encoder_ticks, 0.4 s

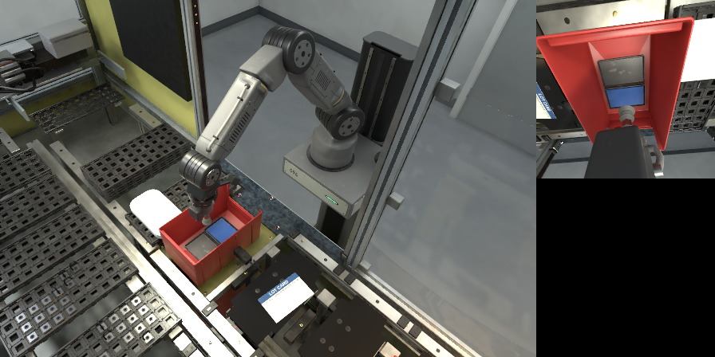R joints 22 32 24 95 -16 56 0, 564 -27 104, 0 0 -100, 14 -99 0, 40. Torso joints 589. Base. Camera 887 472 922, -50 -45 -74, -70 71 4
2293,2417,2326,3127,1870,2686,2051,40,589,0,0,2048

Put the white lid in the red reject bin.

2346,2411,2367,3074,1862,2752,1842,40,589,0,0,2048
